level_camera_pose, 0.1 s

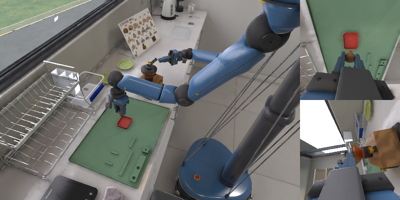R 77 706 1063, -93 0 -37, 0 100 0, 0. L -152 759 656, 0 100 0, 84 0 -54, 30. Base. Camera 1737, 1 71 70, 100 -1 0
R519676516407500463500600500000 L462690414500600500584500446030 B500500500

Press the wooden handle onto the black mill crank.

R519677515 L464683423500600500584500446000
